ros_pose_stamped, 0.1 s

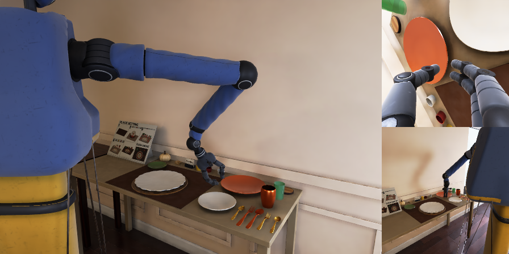R 441 -742 73, 14 -53 -83, -20 81 -55, 24, tips 0 -24 177, 15 22 178, -15 22 178. Base. Camera -981 -546 676, 98 -3 -21, -3 -100 0
pose: {position: {x: 0.4412, y: -0.7419, z: 0.0731}, orientation: {x: -0.117, y: 0.950, z: -0.286, w: 0.039}}
gripper: {position: 0.0241}
thumb: {thumb_x: 0.0000, thumb_y: -0.0244, thumb_z: 0.1767}
index: {index_x: 0.0152, index_y: 0.0224, index_z: 0.1783}
middle: {middle_x: -0.0152, middle_y: 0.0221, middle_z: 0.1777}
base: {forward: 0.0000, left: 0.0000, turn_left: 0.000}

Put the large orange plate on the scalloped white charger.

pose: {position: {x: 0.4423, y: -0.7472, z: 0.0512}, orientation: {x: -0.117, y: 0.950, z: -0.286, w: 0.040}}
gripper: {position: 0.0243}
thumb: {thumb_x: 0.0000, thumb_y: -0.0251, thumb_z: 0.1761}
index: {index_x: 0.0152, index_y: 0.0228, index_z: 0.1776}
middle: {middle_x: -0.0152, middle_y: 0.0225, middle_z: 0.1778}
